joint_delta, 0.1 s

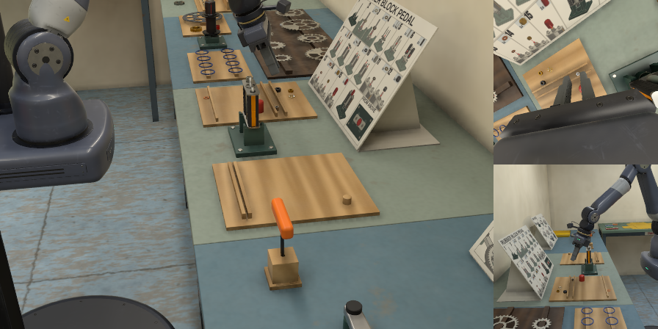R joints -20 36 91 -14 32 45, 560 155 976, 39 0 -92, -21 -97 -9, 19. Torso joints 540. Base. Camera 295 -1205 1456, 13 87 -47, 99 -15 -2

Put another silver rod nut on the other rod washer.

R490516517437440499500 B500500500
